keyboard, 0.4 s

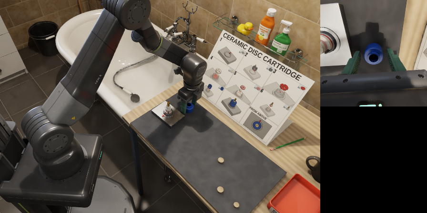R 127 867 762, -1 100 -1, 72 1 69, 58. Base. Camera 903, 0 75 66, 100 0 0

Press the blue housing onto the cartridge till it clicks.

> x40
